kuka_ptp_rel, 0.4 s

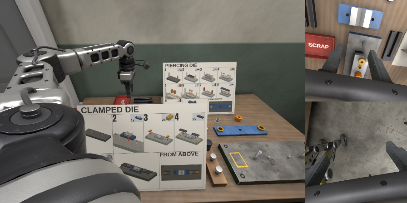R joints 101 -7 63 102 72 115 78, 304 -462 369, 0 0 -100, 0 -100 0, 110. L joints 77 89 -77 81 90 -90 -50, 355 581 173, 0 0 -100, -66 -75 0, 48. Torso joints 481. Base. Head 52 36. Camera 94 69 520, 50 64 -58, 79 -62 0

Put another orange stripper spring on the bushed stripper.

SET_base({forward 0.0, left 0.0, turn_left -13.52})
